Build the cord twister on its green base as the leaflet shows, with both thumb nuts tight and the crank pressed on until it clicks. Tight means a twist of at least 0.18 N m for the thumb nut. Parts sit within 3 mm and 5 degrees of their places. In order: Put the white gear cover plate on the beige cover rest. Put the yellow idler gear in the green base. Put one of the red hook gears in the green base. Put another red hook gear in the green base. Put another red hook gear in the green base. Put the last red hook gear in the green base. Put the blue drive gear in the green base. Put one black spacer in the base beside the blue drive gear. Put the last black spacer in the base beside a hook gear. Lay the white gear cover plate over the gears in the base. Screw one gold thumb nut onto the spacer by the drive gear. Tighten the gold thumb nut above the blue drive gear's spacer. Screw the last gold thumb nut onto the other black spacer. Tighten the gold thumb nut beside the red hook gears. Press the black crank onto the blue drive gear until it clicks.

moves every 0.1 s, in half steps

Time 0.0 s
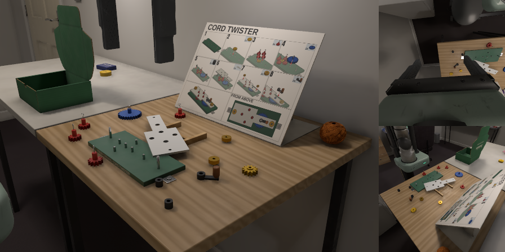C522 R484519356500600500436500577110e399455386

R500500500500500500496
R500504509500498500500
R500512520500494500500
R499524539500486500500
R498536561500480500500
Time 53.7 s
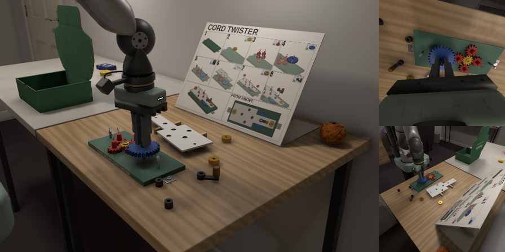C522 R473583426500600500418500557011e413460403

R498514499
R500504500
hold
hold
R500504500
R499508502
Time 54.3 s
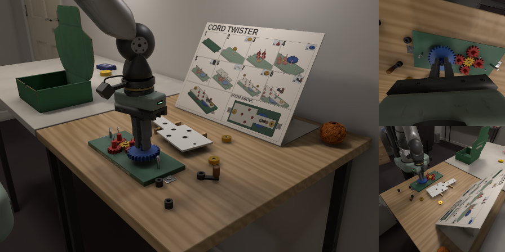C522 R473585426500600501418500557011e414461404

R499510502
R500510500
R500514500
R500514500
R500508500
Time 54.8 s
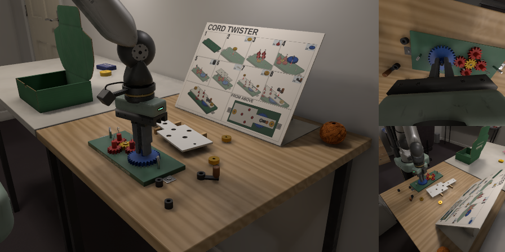C522 R473588426500600500418500557011e417462405

hold
hold
R499502502500500500515
hold
hold
hold
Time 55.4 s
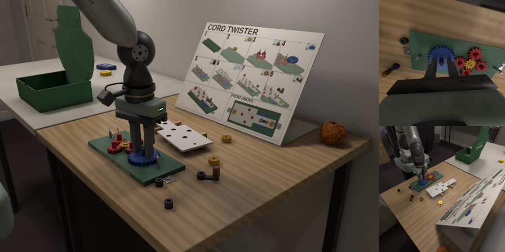C522 R473588427500600500418500557026e417462406

R501492498
R501476498
R501456498500490500500
R502436496500472500500
R509434480500450500500
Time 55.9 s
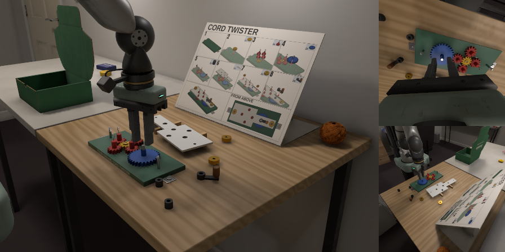C522 R473579426500600500412500548026e411459402

R518452456500428500500
R527480438500414500500
R530504430500408500500
R531520433500410500500
R529530438498414499500
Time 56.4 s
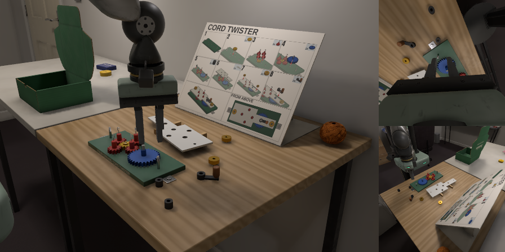C522 R480575410499600501404500472026e412459395

R520532452498428499500
R512526470500450500500
R507516485500474500500
R502506496501490498500
hold
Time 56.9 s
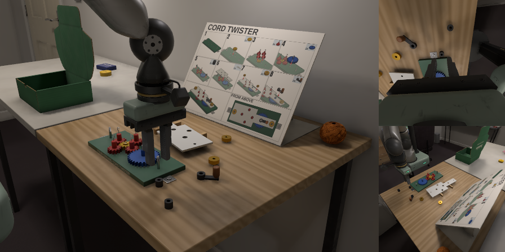C522 R484581403500600500424500436026e418461393

R500500500
hold
R500508500
R500520500
R502532501
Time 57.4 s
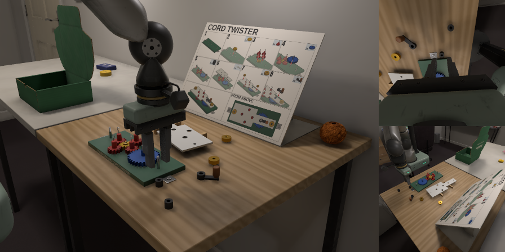C522 R484583403500600500423500436026e419461393

R499540502
R499540502
R500534500
R500524500
R500514500
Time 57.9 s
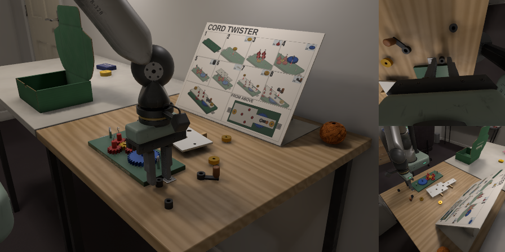C522 R484592403500600500423500436026e426464394

R500506500
R500502500
hold
R500500500500500500474
hold
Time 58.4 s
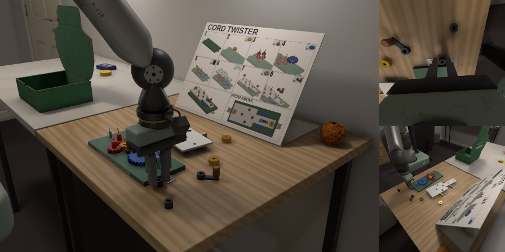C522 R484593403500600500423500436015e426465394

hold
hold
R500494500
R500484500
R500470500
R500458500
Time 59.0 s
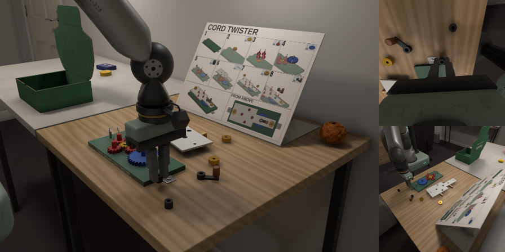C522 R484589403500600500423500436015e424463394

R500458500
R500466500
R502480501
R500492500
hold
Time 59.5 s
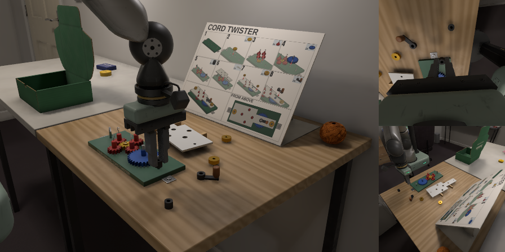C522 R484582403500600500423500436015e418461393

hold
R499498511
R498492523
R497482540
R494478550
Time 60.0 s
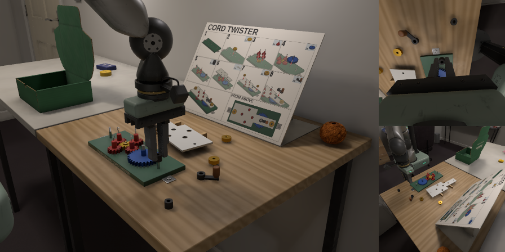C522 R483580408500600500423500436015e417461394

R496490547
R498506532
R499516517
R498516504
R500510500
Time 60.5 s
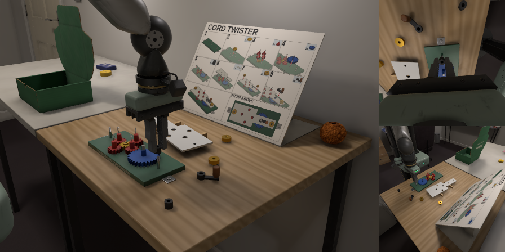C522 R482581415500600500423500436015e418461397

hold
R500500500
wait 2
R498504499
R498510499
R500512500
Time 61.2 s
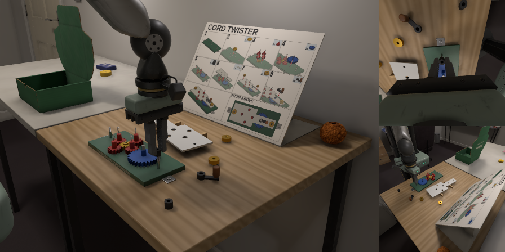C522 R482582415500600500423500436015e419461397

R502512501
R500512500
R500510500
R500506500
hold
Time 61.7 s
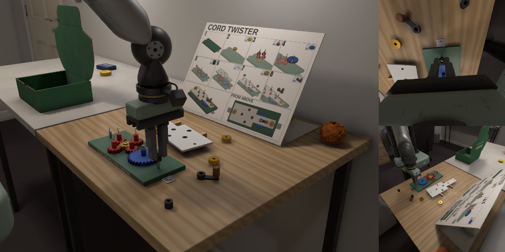C522 R482585415500600500423500436015e421462397

hold
R500508500
R500518500
R500522500
R500518500
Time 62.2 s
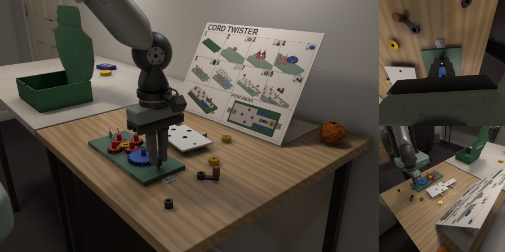C522 R482588415500600500423500436015e423463398

R500512500
R500508500500500500515
R500504500500500500513
hold
hold
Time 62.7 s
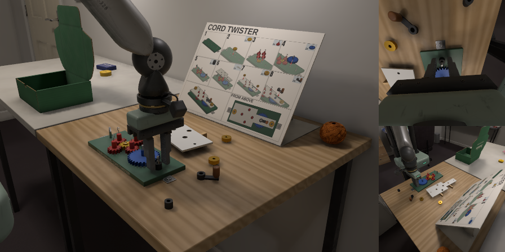C522 R482590415500600500423500436028e424464398

R500498500500500500507
R500490500
R501478498
R503462495
R505454485
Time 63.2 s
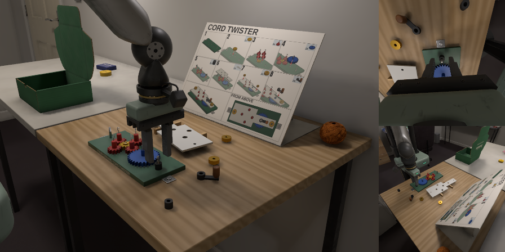C522 R483584414500600501424500436035e421462397

R509462458500502500500
R514478432
R518494418
R519502416
R518506418499502502500
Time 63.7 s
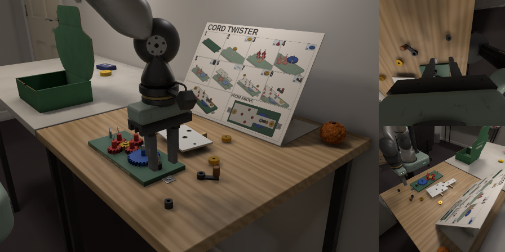C522 R487580395500600501423500436035e419461391

R517506426
R511504448
R506502468
R502500486
hold
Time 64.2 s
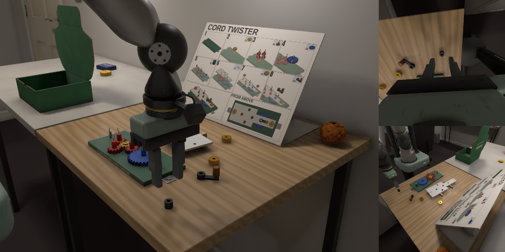C522 R489581384499600500422500437035e422462387

hold
hold
R500516500
R500530500
R502540501
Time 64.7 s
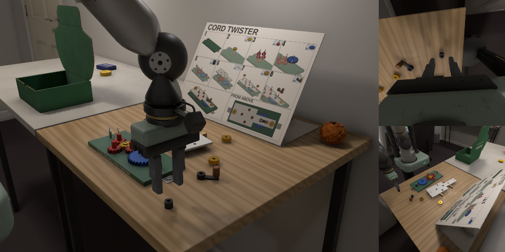C522 R490585384499600500422500437035e424463387

R500544500e527514508
R500540500
R502530501
R501520498
R500510500
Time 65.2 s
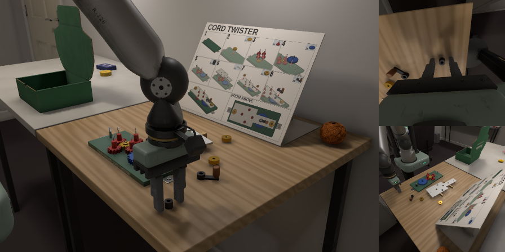C522 R490594384499600500422500437035e430467388

R500504500
hold
hold
R500500500501500498466
hold
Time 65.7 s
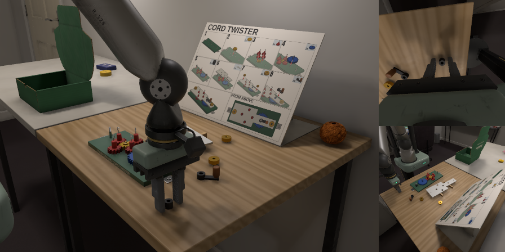C522 R490594384500600500422500437030e431467388

hold
hold
R500498500
R500490500
R500478500
R498464499
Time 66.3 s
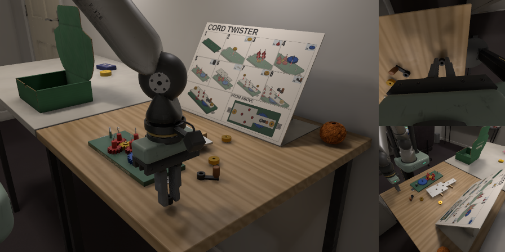C522 R490592384500600501422500437015e429466388

R500456500
R500460500
R500472500
R500486500499500502500
hold
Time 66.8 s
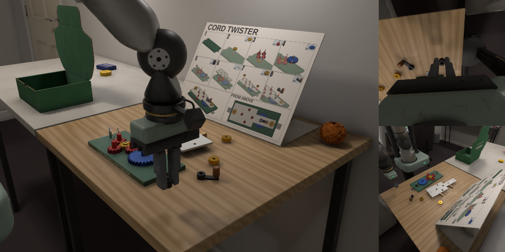C522 R490583384499600500422500437015e423463388

hold
hold
R495500511500506500500
R487498523500512500500
R476496542500518500500
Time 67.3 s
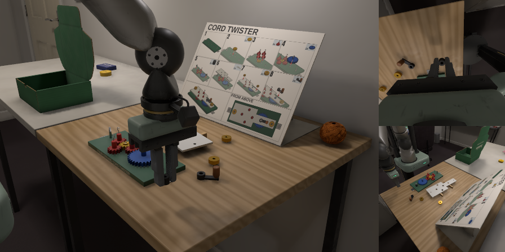C522 R488583388500600500418500442015e422463389

R467494557500526500500
R461492570500532500500
R458492575500534500500
R458490575500534500500
R456490575500534500500
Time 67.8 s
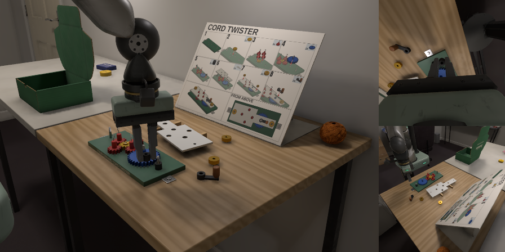C522 R476580407500600500405500470015e413459395

R455490572500536500500
R457490573502536501500
R456492575502534501500
R458492575500534500500
R458492575499536502500
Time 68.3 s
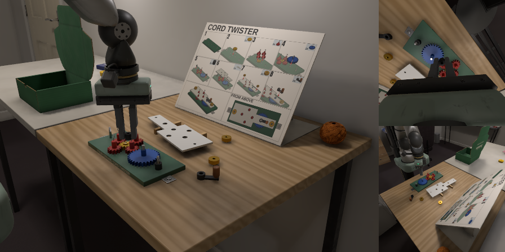C522 R465578426501600500400501500015e405457399

R458494575502536501500
R456494575502534501500
R456496575500534500500
R458498575500536500500
R460502572502534501500
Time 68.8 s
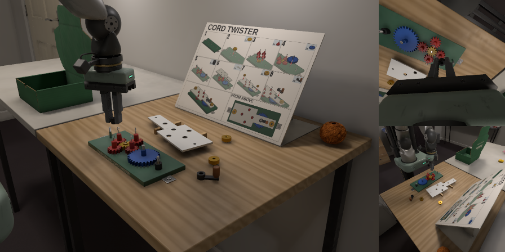C522 R453577447500600500406500533015e402457404

R466512559502530501500
R475524544500524500500
R486526525500514500500
R495522506
R500512500
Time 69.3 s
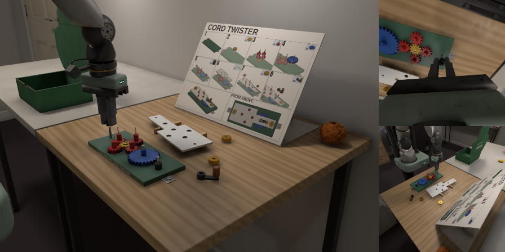C522 R447582457500600500413500550015e404459410

R500504500
hold
hold
R501504498
R501508498
R502510501
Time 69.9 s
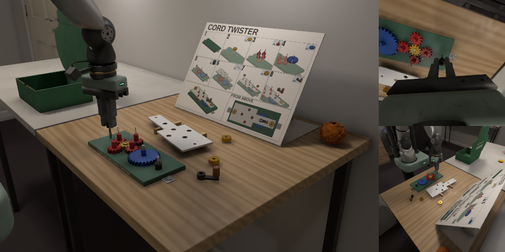C522 R447583457500600500413500550015e405459411

R500512500
R500512500
R500510500
hold
hold
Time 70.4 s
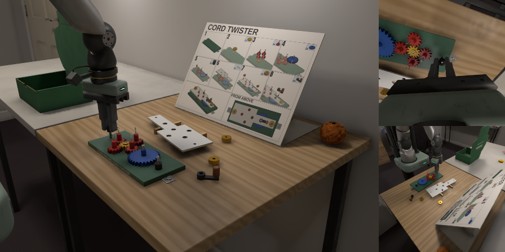C522 R447586457500600500413500550015e406460412

hold
R499510502
R499518502
R500520500
R500518500
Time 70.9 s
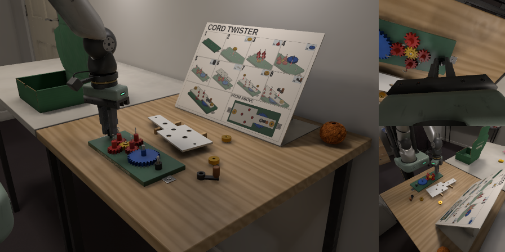C522 R447590457500600500413500550015e408461414

R500514500
R500508500500500500514
R500504500500500500512
hold
hold
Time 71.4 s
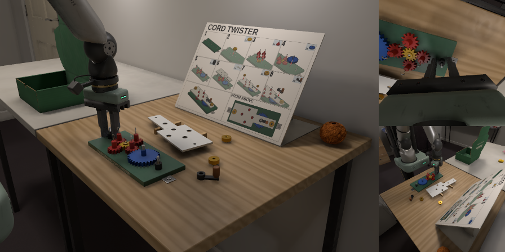C522 R447591457500600500413500550027e409462415

R500496500
R500486500500502500500
R502472501500508500500
R511450501500536500500
R522434501500564500500
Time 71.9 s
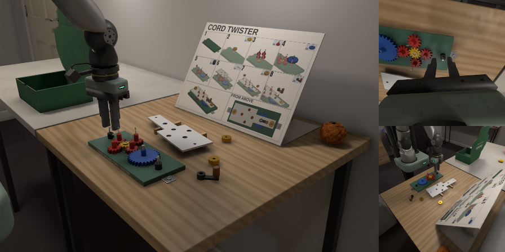C522 R448585457500600500420500560027e406460412

R539430503500580500500
R555436506500586500540
R568448510500586500540
R577460510500588500540
R583474510500588500539
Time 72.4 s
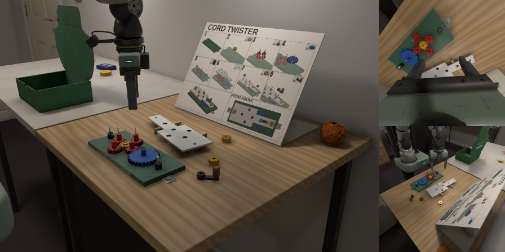C522 R466568459500600500498500600102e405460412

R588486510500588500500
R588506510500586500500
R583524508500586500500
R565544506501584498500
R546556506501576498500
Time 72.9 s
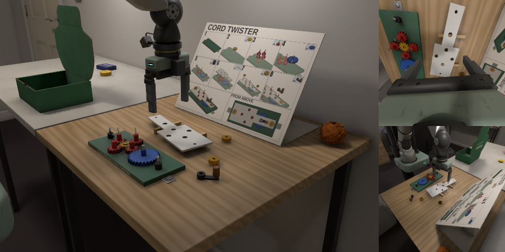C522 R486572461500600500566500575106e418468424

R524550505501554498500
R510534502501534498500
R502516501500516500500
R500504500500504500500
hold
